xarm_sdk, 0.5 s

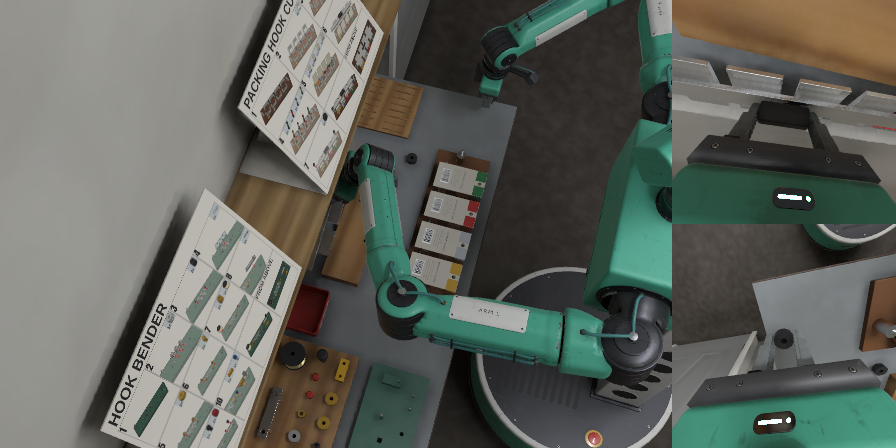R 440 -416 54, 0 0 -100, -1 100 0, 27. L 743 -43 75, 54 3 -84, -5 100 0, 70. Base. Camera 387 742 1755, 17 -38 -91, -95 -31 -4
right.set_servo_cartesian([440.0, -415.9, 53.6, 180.0, -0.1, -179.3])
right.set_gripper_position(207)
left.set_servo_cartesian([743.4, -42.9, 75.2, 180.0, 33.0, -177.0])
left.set_gripper_position(540)
base.move(0.0, 0.0, 0.0)

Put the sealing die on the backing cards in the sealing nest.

right.set_servo_cartesian([439.9, -416.1, 53.8, 180.0, -0.1, -179.3])
right.set_gripper_position(81)
left.set_servo_cartesian([633.2, -51.7, 112.0, 180.2, 33.2, -177.9])
left.set_gripper_position(428)
